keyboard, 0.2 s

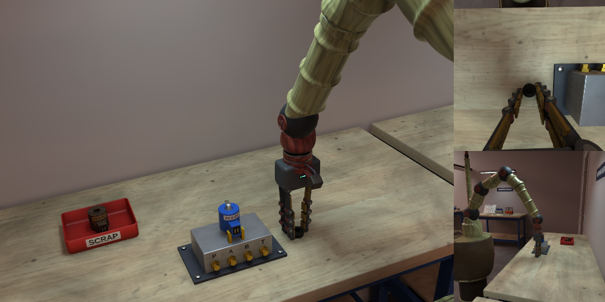R 128 697 939, 0 100 0, -92 0 -39, 30. Camera 720, -2 46 89, 100 5 0

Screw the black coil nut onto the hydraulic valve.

> r3 q2 x11
